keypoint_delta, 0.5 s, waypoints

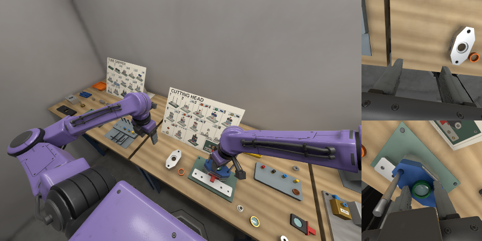R 170 535 219, 0 100 0, 90 0 44, 42. L -153 481 333, 0 100 0, 84 0 -54, 66. Base. Camera 651, 0 73 68, 100 0 0

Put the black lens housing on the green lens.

R605481526494499522506499478 L500500500 B500500500
